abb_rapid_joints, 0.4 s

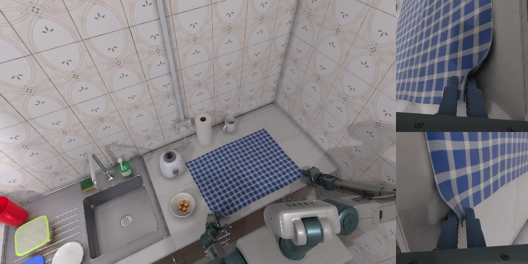R joints -45 70 108 -14 -17 -7, 412 -544 881, 75 0 -66, 66 -1 75, 10. L joints -23 -12 121 33 -62 -119, 414 72 884, 60 -55 -58, -69 0 -72, 10. Torso joints 857. Camera -10 277 2236, 60 -20 -77, -41 -91 -8
T_ROB_R: MoveAbsJ [-45.1,70.3,107.6,-13.5,-16.9,-6.5], vmax, fine, tool0;
T_ROB_R: g_MoveTo 9.6;
T_ROB_L: MoveAbsJ [-23.4,-12.1,120.9,32.8,-62.2,-119.4], vmax, fine, tool0;
T_ROB_L: g_MoveTo 9.9;
Set_torso [857.0];

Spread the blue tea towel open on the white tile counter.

T_ROB_R: MoveAbsJ [-45.1,70.1,107.5,-14.7,-16.8,-5.6], vmax, fine, tool0;
T_ROB_R: g_MoveTo 9.1;
